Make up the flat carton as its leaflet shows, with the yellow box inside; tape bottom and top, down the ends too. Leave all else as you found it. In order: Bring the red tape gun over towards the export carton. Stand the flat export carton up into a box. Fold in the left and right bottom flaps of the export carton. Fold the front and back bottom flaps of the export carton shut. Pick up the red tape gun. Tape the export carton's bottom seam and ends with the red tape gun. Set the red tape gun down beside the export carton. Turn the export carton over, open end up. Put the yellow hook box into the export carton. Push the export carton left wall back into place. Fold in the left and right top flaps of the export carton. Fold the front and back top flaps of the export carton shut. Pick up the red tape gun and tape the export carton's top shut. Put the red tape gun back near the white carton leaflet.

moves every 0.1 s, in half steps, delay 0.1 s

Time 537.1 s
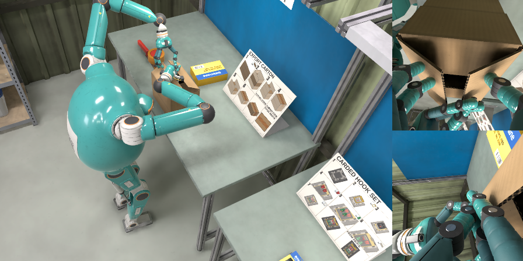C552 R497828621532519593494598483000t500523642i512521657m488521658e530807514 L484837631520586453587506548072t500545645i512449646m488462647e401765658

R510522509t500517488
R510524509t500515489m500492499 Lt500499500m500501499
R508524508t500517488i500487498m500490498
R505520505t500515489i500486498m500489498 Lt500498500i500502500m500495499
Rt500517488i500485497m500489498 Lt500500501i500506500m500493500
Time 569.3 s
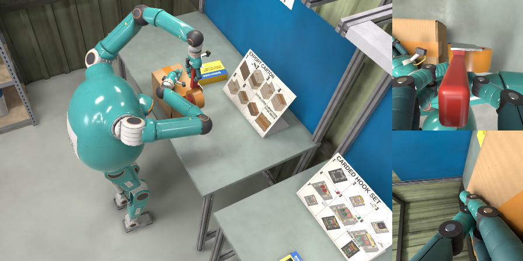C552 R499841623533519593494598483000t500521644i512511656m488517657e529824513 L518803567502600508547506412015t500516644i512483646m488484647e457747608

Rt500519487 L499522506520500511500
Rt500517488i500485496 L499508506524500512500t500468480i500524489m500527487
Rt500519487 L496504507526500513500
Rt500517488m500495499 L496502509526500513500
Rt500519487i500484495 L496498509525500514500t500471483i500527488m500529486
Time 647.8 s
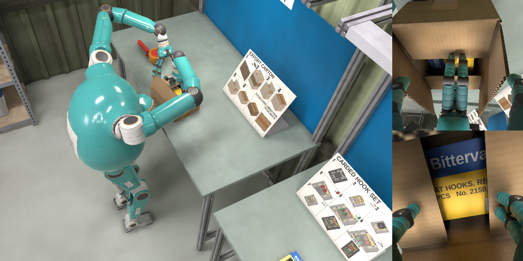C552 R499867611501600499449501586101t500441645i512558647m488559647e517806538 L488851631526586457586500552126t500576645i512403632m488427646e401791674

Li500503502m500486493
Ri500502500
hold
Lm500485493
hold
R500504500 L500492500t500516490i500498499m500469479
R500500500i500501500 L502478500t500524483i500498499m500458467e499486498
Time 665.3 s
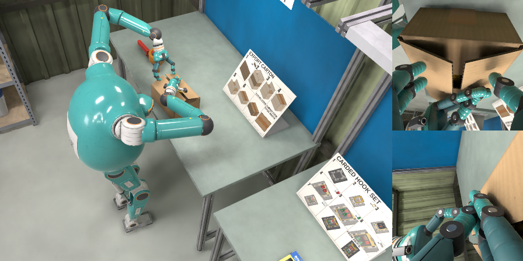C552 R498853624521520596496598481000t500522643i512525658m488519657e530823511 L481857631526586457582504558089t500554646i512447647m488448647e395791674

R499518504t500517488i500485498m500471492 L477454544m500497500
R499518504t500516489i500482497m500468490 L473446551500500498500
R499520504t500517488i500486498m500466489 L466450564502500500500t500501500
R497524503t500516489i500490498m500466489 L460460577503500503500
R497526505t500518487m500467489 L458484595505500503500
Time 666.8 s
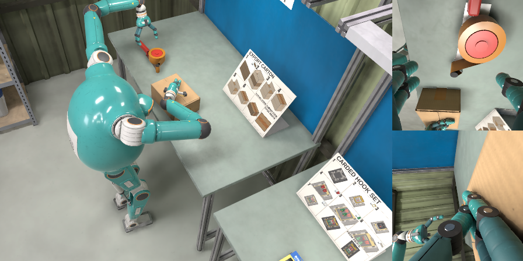C552 R498862625522519596497598481000t500519645i512514656m488509655e528830512 L448856708519594472582500557104t500561646i512440647m488440647e386792673

Rt500519487i500480494 L467574601509500506500
Rt500521485m500470488 L473560582509500506500
Rt500520486m500471488 L481542561507500504500
Rt500522485i500481494m500472488 L492522533
Rt500520486i500480494m500473489 L499510512
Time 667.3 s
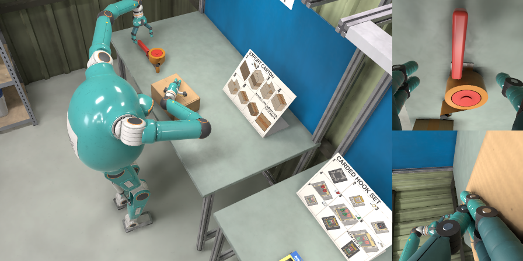C552 R498862625522520596497598480000t500518645i512512656m488506655e528830512 L440871729515596477582500557104t500561646i512440647m488440647e400804676

Rt500522485m500474489
Rt500520486i500480493
Rt500522485m500475490
Rt500521486i500480493m500476490
Rt500522485i500480493m500477491
Rt500520487m500477491 L503502505
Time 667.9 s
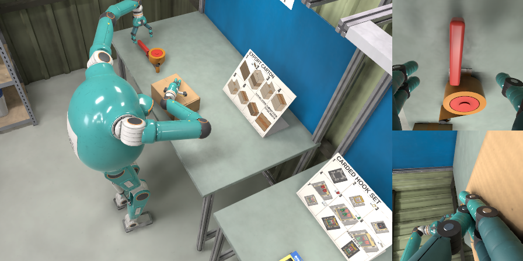C552 R498862625522520596497598480000t500518645i512510655m488506654e528830512 L440871730515596478582500557104t500561646i512440647m488440647e401804676

Rt500521485m500478491
Rt500520487i500480493m500478492
Rt500521485m500479492
Rt500520486 L500500502
Rt500522485i500480493m500479492 L500510500t500492500i500507500m500507500
Rt500520486m500480493 L499532496t500487500i500511500m500512500
Rt500522485i500480493m500481493 L500548494i500511500m500512500
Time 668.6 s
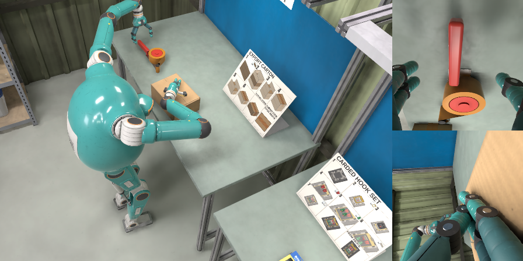C552 R498862625522520596497598480000t500518645i512510655m488506655e528830512 L440872730515596478582500557101t500559646i512441647m488441647e401804676

Rt500520486 L502552492i500511500m500512500
Rt500522485m500481493 L504548493t500497500i500511500m500512500
Rt500520486m500482494 L503538495t500496500i500511500m500512500
Rt500522485 L503526497t500493500i500511500m500505500
Rt500520486 L502512499t500492500i500505500m500505500
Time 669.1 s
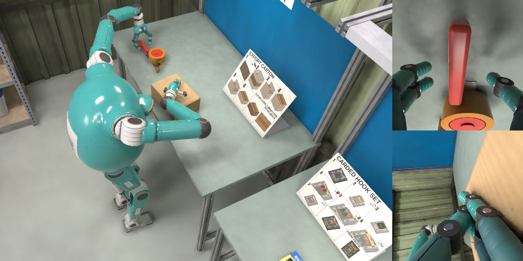C552 R498862625522520596497598480000t500518645i512510655m488507655e528830512 L441885728515596478582500557068t500547646i512461647m488462647e400809676

Rt500521485m500482494 L502504500t500491500i500505500m500504500
Rt500520487 Lt500498500m500503500
Rt500522485m500483494 Lt500487498i500513498m500512498
Rt500520486i500479493 Lt500498500i500501500m500501500
Rt500521485 Lt500493499i500505499m500505499
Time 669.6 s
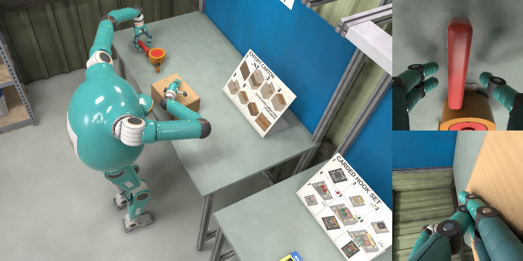C552 R498862625522520596497598480000t500518645i512510655m488508655e528830512 L441886728515596478582500557051t500537645i512469647m488468646e400809676

Rt500520487m500484495 Lt500496501i500504501m500504501
Rt500522485 Li500504500m500504500
Rt500520486m500485495 Lt500496500i500504500m500504500
Rt500522485 Lt500495500i500505500m500505500
Rt500520487m500485495 Lt500494500i500505500
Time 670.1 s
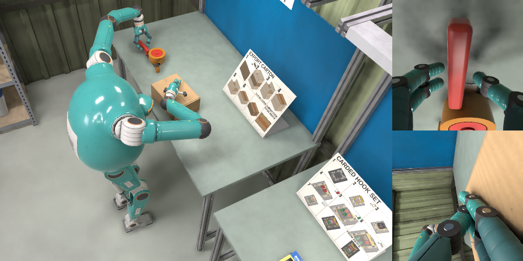C552 R498862625522520596497598481000t500518645i512510656m488508655e528830512 L441886728515596478582500557036t500528646i512476646m488475646e400809676

Rt500521485 Lt500495500i500505500m500504500
Rt500520487 Lt500495500i500505500m500504500
Rt500522485m500486496 Lt500495500i500505500m500504500
Rt500520486 Lt500495500i500501500m500504500
Rt500522485m500486496 Lt500495500i500499500m500504500
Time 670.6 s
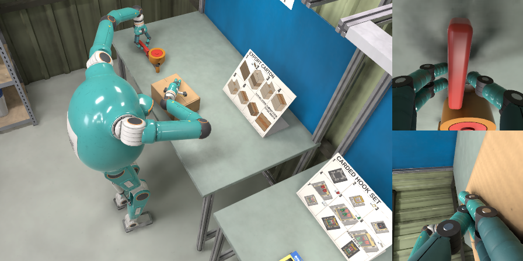C552 R498862625522520596497598481000t500518645i512510656m488509655e528830512 L441886728515596478582500557021t500520646i512482647m488481646e400809676

Rt500520487 Lt500499500m500504500
Rt500521485i500479492 Lt500496498i500504499m500502499
Rt500520487m500486495 Lt500491496i500508497m500506497
Rt500521485 Lt500486494i500511496m500510496
Rt500520487 Lt500487495i500510497
Rt500521485
Rt500520487i500480493
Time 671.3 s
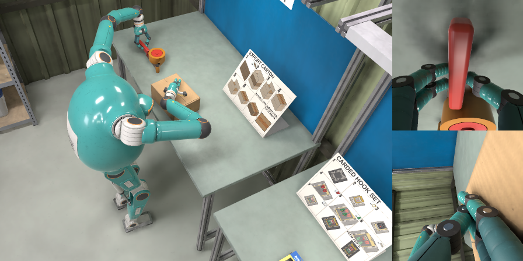C552 R498862625522520596497598480000t500519645i512509655m488507655e528830512 L441886728515596478582500557017t500517645i512483646m488483646e400809676

Rt500521485
Rt500520487
Rt500521485i500480493
Rt500520487m500488497
Rt500521485i500480494
Rt500520487m500489497
Rt500521485i500480493 L500500502
Rt500520487i500480493 L500490500
Rt500521486i500480493 L500474498497500497500
Rt500520487i500480493 L503454495493500496500
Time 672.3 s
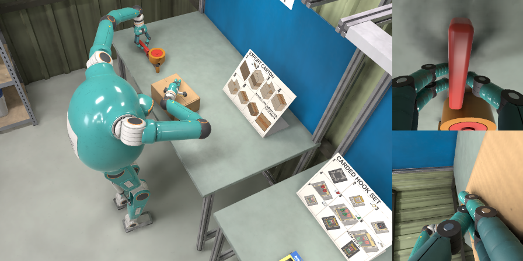C552 R498862625522519596497598481000t500518645i512509655m488509655e528830511 L441885727515596478582500557017t500517645i512483646m488483646e400808676

Rt500521485 L506436491493500494500
Rt500519487 L511428490491500494500
Rt500521485 L512428486489500493500
Rt500520487 L515434481489500493500
Rt500521485 L516438477491500494500m500507498
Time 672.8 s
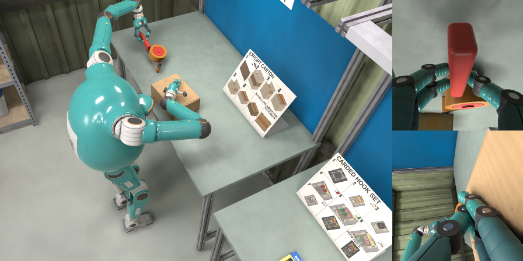C552 R498862625522519596497598481000t500519645i512509655m488509655e528830512 L444866724520593471582500558017t500518646i512483646m488484646e397801676

Rt500520487 L521440474492500492500
Rt500521485 L526442471490500491500
Rt500520487i500481494m500489497 L527446466489500493500
Rt500521486 L528448462489500493500e489476495
Rt500519487 L530454460489500493500e489478493
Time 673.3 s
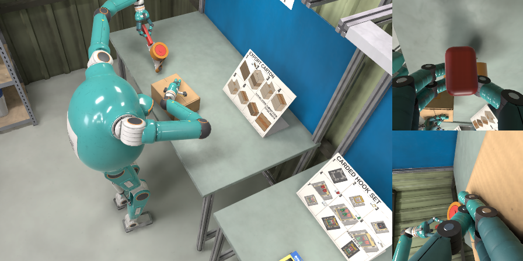C552 R498862625522519596497598481000t500519645i512509655m488509655e528830511 L449852716525590464582500558017t500518646i512483646m488484646e394796675

Rt500521486 L533458459491500494500e489482495
Rt500519487i500480493 L531464456e485480494
Rt500521485m500489496 L533470457500502500500e485484492
Rt500519487 L533472457511500505500
Rt500521485 L534478455519500513500
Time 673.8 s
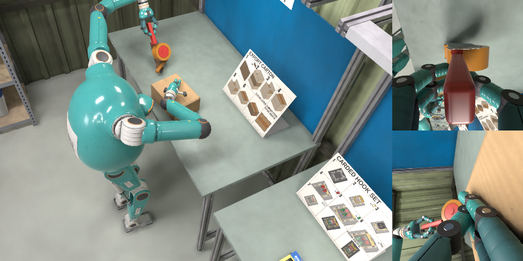C552 R498862625522519596497598481000t500519645i512509655m488508655e528830511 L459840703527588461582500558017t500518646i512483646m488484646e390789673

Rt500520487m500490497 L531478456523500516500
Rt500521485 L528480462523500516500
Rt500519487 L521484472519500513500
Rt500520486m500491497 L515488483513500507500
Rt500519487 L508492492505500503500
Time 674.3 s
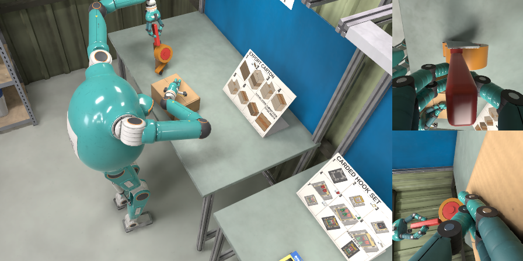C552 R498862625522520596497598481000t500519645i512509655m488508655e528830512 L466835693514597480582500558017t500518646i512483646m488484646e391786672

Rt500521485
Rt500519487
Rt500521485
Rt500519487 L501500502500502498500t500484493i500511496m500509496
Rt500521485i500481494 L502496500500504498500t500474487i500519493m500517493
Rt500519487m500492498 L503490497500506498500t500467481i500525489m500523489
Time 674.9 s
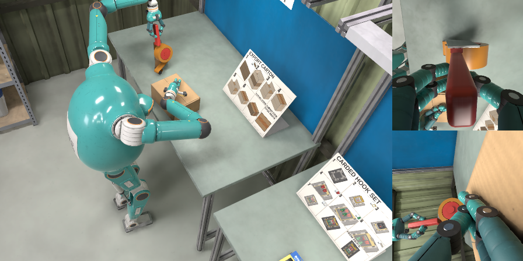C552 R498862625522520596497598481000t500519645i512509655m488507655e528830512 L466835692513597481582500557017t500518645i512483646m488484646e391786672

Rt500521485 L508470485506520493500
Rt500519487 L514450475509534488500t500467481i500526489m500524489
Rt500521485m500492498 L518432469510546484500
Rt500519487 L520424468513552483500t500468481
Rt500521485 L520424462513556481500
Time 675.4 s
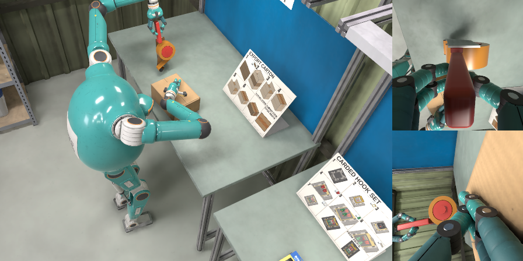C552 R498862625522519596497598481000t500519645i512510656m488509655e528830511 L469825687517597484593490536016t500517645i512483646m488484646e391784671

Rt500519487 L515426454510556478500
Rt500521485 L508430442508556477500
Rt500519487 L502434435505556479500
Rt500521485m500492498 L499438430501556478500
Rt500519487 L497442429499556477500
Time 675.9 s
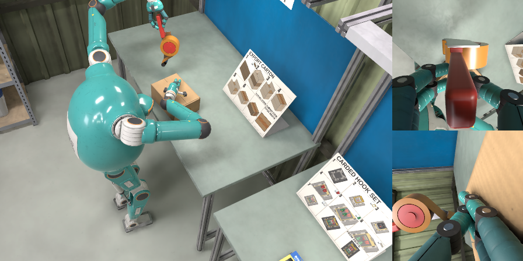C552 R498862625522519596497598481000t500519645i512510656m488509655e528830511 L472803671527594481592469477016t500517645i512483646m488485646e390780670

Rt500521485 L495442429502558476500
Rt500520487 L497444427502558476500e501488496
Rt500521485 L502448426501552480500e511484499
Rt500519487 L509452424500546482500e523484499
Rt500521486 L528466420500532490500e537486501
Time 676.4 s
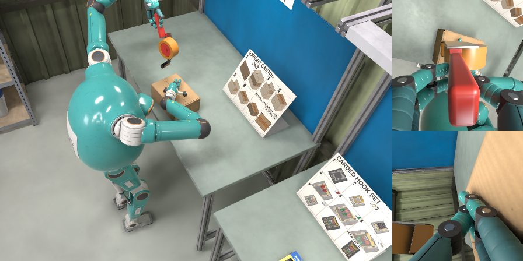C552 R498862625522519596497598481000t500519645i512510656m488510656e527830511 L472789652532589469564455438016t500517645i512483646m488485646e390778669

Rt500520487 L545480416501516494500
Rt500521485 L557490413500506498500
Rt500518488 L561494412500500500500
Rt500521486 L563496411501500502500
Rt500520487 L564494409502500500500
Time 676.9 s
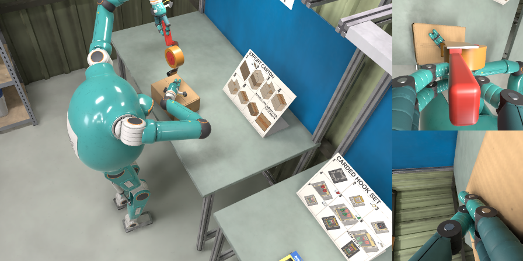C552 R498862625522519596497598481000t500519645i512509655m488509656e528831511 L485784626530589466551455427016t500517645i512484646m488485646e412772667

Rt500521485 L566496409502498500500e582472469
Rt500518488 L566498409e584472461
Rt500521486i500480493 L565498411502500500500e586474453
Rt500520487 L563502413505500503500e584474445
Rt500521485 L557516419509500506500e579476439
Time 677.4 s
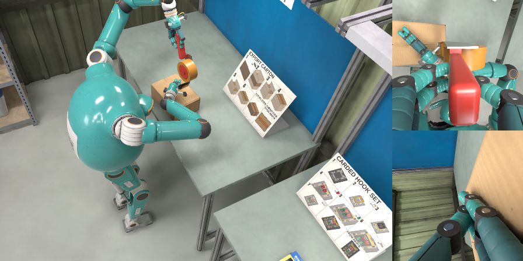C552 R498862625522519596497598481000t500519645i512509655m488509656e528831511 L502784602528591470553459425016t500517645i512484646m488485646e431766658

Rt500518488m499491497 L551532428514500510500
Rt500521486i500481493 L549544434519500513500
Rt500520487 L549548434521500514500
Rt500521486i500482494 L546550437521500514500
Rt500518488 L541550444519500513500
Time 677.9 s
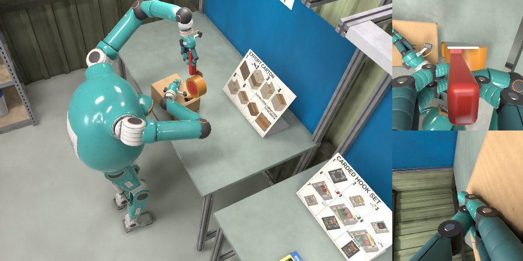C552 R498862625522519596497598481000t500519645i512508655m488508655e528830512 L517795580515598487556480420016t500517645i512484646m488485646e457761633

Rt500520486 L530554460516500510500
Rt500518488 L518560476515500508500
Rt500520486 L513562489513500507500
Rt500519487 L508558492511500507500
Rt500521486 L506548493507500506500
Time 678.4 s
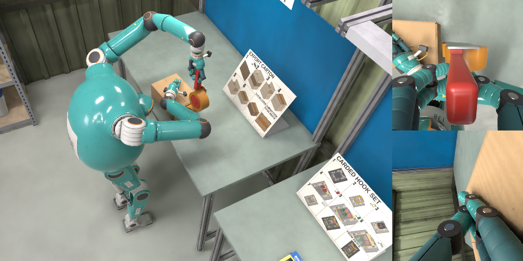C552 R498862625522519596497598481000t500519645i512509655m488508655e528830512 L523810572506600501558497418016t500517645i512484646m488484646e466765622

Rt500519487 L503534497505500503500
Rt500521486i500482494 L500516500
Rt500519487m499493498 L500502502
Rt500521486
Rt500519487
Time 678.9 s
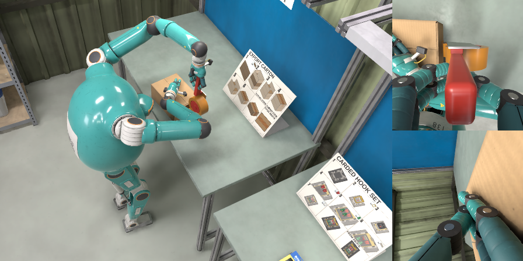C552 R498862625522519596497598481000t500519645i512509655m488508655e528830512 L524818571503600506558503418016t500517645i512484646m488484646e469768620

Rt500521486m499493499 L501500502
Rt500519487m499493499 L500512502501500502500
Rt500521486i499483495m499493498 L498526500503500503500
Rt500519487m499491498 L496538499505500503500
Rt500521486m499492498 L496542499507500504500
Rt500519487m499493498 L496530501512500509500
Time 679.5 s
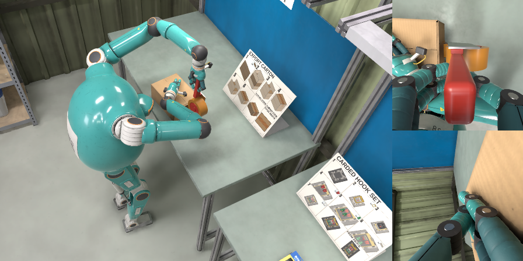C552 R498862625522519596497598481000t500519645i512510656m488510656e528830512 L523823571501600508558506418016t500516645i512483646m488484646e470770620

Rt500521485m499494499 L497512503519500513500
Rt500519487m499493498 L499502506523500516500t500469482i500527488m500525488
Rt500521485m499494498 L499500506524500518500e513498439
Rt500519487m499494498 L496498507526500519500t500471484i500529486m500527486e510494434
Rt500521485m499493498 L496492507527500517500e504492433
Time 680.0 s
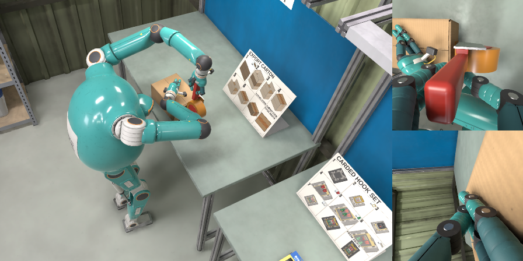C552 R498862625522519596497598482000t500519645i512510656m488510656e528831511 L522828572488596525555527421015t500514643i512481648m488482647e474772609

Rt500519487i500490497m499493498 L497478505518500511500t500474486i500531484m500530484e496482448
Rt500521485i500497499 L498462508511500507500e489472462
Rt500519487i500498499m499494498 L498456508e488472466
Rt500521486i500497499m499493498 L499454506e486474466
Rt500519487m499493498 L499452506e484474465
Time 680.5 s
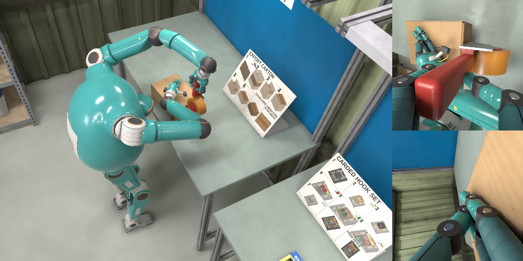C552 R498862625522519596497598481000t500520644i512511656m488509655e528831512 L522821572482592535553539425015t500515643i512482648m488483647e473766597

Rt500520486i500496499m499493498 L496454509e484478471
Rt500518488i500495499m499493498 L489460518504500501500e482474498
Rt500519487m499493498 L481464526499500498500e477468525
Rt500517488i500494499m499492498 L476472537493500496500e473466551
Rt500519486i500493498m499492498 L473478543489500493500e465466568
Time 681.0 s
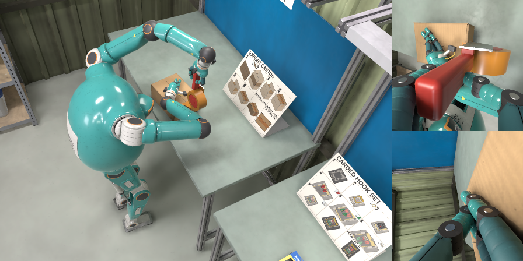C552 R498862625522519596497598481000t500520644i512512656m488510655e528830512 L520809574484593532554535424015t500515643i512482648m488483647e467757598

Rt500518488i500492498m499492498 L467488551482500489500e455468592
Rt500520486i500492498m499493498 L461490558475500484500
Rt500519487m499493498 L456494563472500481500
Rt500520486i500492498m499493498 L455494565470500480500t500470484i500526486m500526486e421504629
Rt500518488m499493498 L455502565470500480500
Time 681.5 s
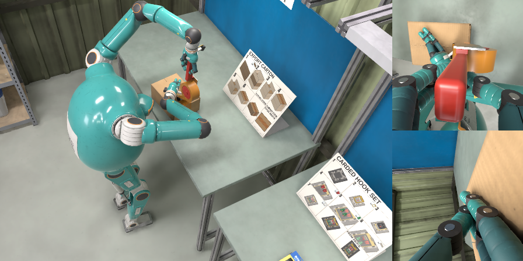C552 R498862625522519596497598481000t500520644i512511656m488509655e528830512 L510806590500599510557508419015t500517644i512484646m488485646e448750632

Rt500520486i500491498m499493498 L455510565470500480500
Rt500518488i500490498m499493498 L453518565472500481500
Rt500519486i500491498m499492498 L457526566475500484500
Rt500518488i500495499m499492498 L462530563480500489500
Rt500520486i500497499m499492498 L468530556483500492500
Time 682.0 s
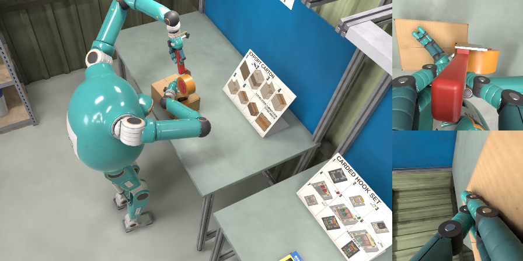C552 R498862626522521595498598479000t500520644i512512656m488509655e528829512 L498809606519597484556475421015t500516644i512484646m488484646e422760658

Rt500519487m499493499 L479522536491500496500t500471486i500528486
Rt500519486i500496499m499492499 L489512518
Rt500518488i500496499m500493499 L497506505
Rt500520486i500495499m500498500 Lt500473487m500529485
Rt500518487m500497499
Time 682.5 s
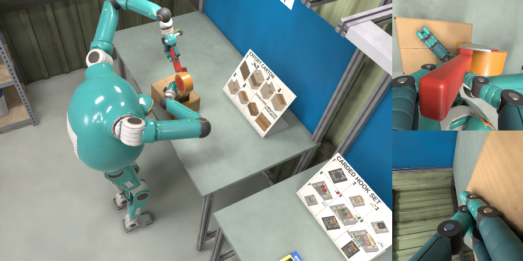C552 R498862625522520596498598480000t500520644i512512656m488513657e528830512 L494813612523595477555468423015t500515643i512482647m488482647e415764662

Rt500520486i500495499m500497499
R500518498t500518487i500494499
R498502500501498504500t500520486m500495499 L501504504502500500500
R495482503501494504500t500519487i500493498 L500504506
R478468505501486502500t500520486i500495499 L499504506t500474488i500530484m500530484
R457462506500476500500t500517488i500496499m500495499 L497506503
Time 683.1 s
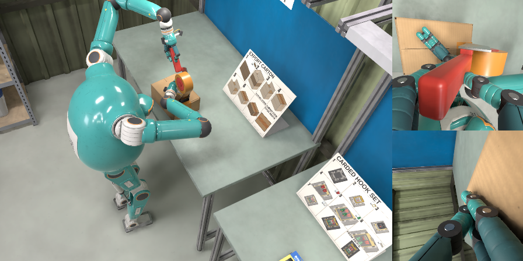C552 R497861626520521596497598480000t500521644i512514656m488515657e529828512 L494813613523594477555467423015t500515643i512482647m488482647e415765663

R426474506494460500500t500518487m500495499 L495508505501500502500
R400488506492446500500t500517488i500495499 L497510505500500502500
R392488494490440498500t500518487m500495499 L497514505
R397494476489438495500t500516488i500496499 L494514509502500500500e494500500
R401502457493436496500t500518487 L487512519500500500500e478504505
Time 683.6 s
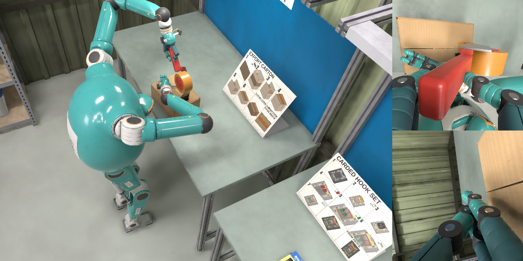C552 R475855626481522596504597478000t500522643i512514656m488516657e530821513 L492813614524594476554466423015t500515643i512482647m488483647e413766664

R409504442494438499500t500517488 L483510529e471510509
R438504433496450499500t500518487i500497500 L477508535500500500500e467514510
R474508430498464500500t500516488i500498500 L476510537e465514510
R517510422t500518487i500496499m500495499 L476510537500500502500
R554508415t500516488i500495499 L477504535t500475489
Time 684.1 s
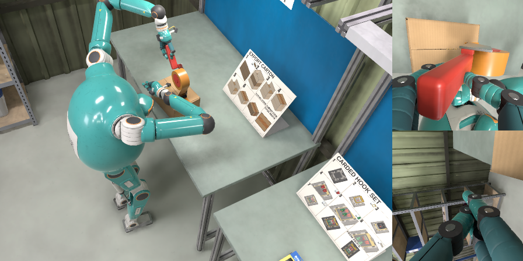C552 R455856608438526574517597480000t500522643i512515657m488516657e533819503 L487815623526593473553463424015t500515643i512482647m488483647e401770667

R567510412500502500500t500518487i500495499 L477506535502500500500
R569510414500504500500t500517488i500496499 L475506535500500500500
R566510415500504502500t500518487 L472506536
R566512415500504502500t500516488 L474506539500500500500
R569512414500504500500t500518487i500498500 L474508537500500500500
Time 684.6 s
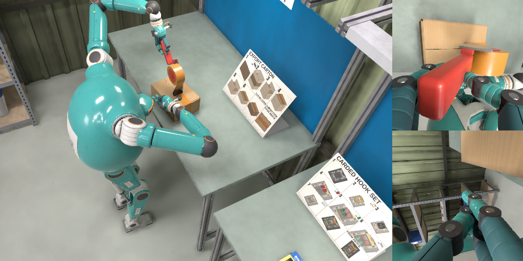C552 R472858586440526575516597480000t500522643i512514656m488516657e533821475 L480816631528591471553460425015t500515643i512482647m488483647e393774668

R569512414500504500500t500516489 L474508537
R566510415500504500500t500518487e460490404 L476508537500500502500i500531483m500530483
R567510422500506500500t500516489i500496499e461482418 L476508539500500500500
R561512453498514500500t500518487i500495499m500495499 L474506539500500500500
R552518488496522499500t500516489 L474506537500500500500
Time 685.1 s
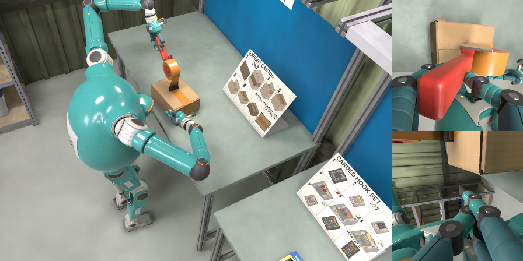C552 R493861562445527579516596478000t500522643i512515656m488516657e521819444 L473817642530590468552456427015t500515643i512482647m488483647e381779667

R549522512494526499500t500518487i500497500 L474506537
R548522524494530499500t500516489 L476506537500500500500
R546522530494532499500t500518487i500495499 L476506537
R546524530495532497500t500516489i500493498 L474508537500500500500
R544522531495530497500t500518487 L474506537500500500500t500476490
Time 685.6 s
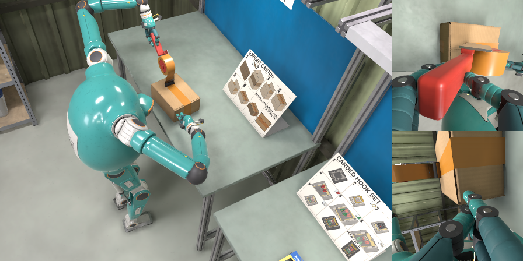C552 R505866566465531589511595471000t500522643i512516657m488516657e521820444 L466818651531588465551453428015t500515643i512483647m488483647e375781666

R539520532496526499500t500516489i500495499 L476506531500500500500
R527516533496520499500t500518487i500498500 L485506521500500500500
R512510534498514500500t500516489 L493506513500500500500
R503508530500508500500t500518487i500497499 L496504507500500500500
R502506523500506500500t500516489i500495499 L499504504500500500500
